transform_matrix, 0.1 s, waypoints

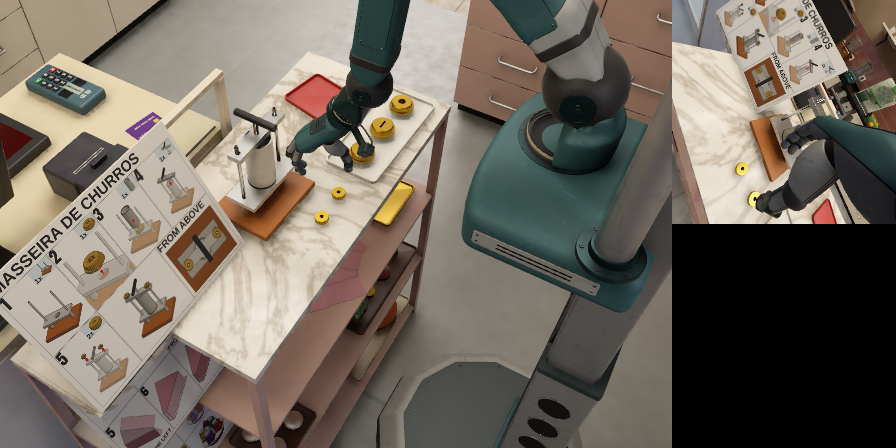R 448 55 174, -9 -21 -97, 91 39 -17, 72, tips 15 4 124, 21 90 125, 4 92 125. Base. Camera -27 812 1135, 32 -53 -78, -86 -51 0
matrix: -0.415 0.906 -0.088 0.448 0.896 0.389 -0.214 0.055 -0.160 -0.167 -0.973 0.174; gripper: 0.072; thumb: 0.015 0.004 0.124; index: 0.021 0.090 0.125; middle: 0.004 0.092 0.125
base: 0.000 0.000 0.000

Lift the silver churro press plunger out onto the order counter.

matrix: -0.487 0.868 -0.101 0.449 0.855 0.450 -0.258 0.057 -0.178 -0.212 -0.961 0.193; gripper: 0.067; thumb: 0.015 0.007 0.124; index: 0.021 0.088 0.125; middle: 0.004 0.088 0.125
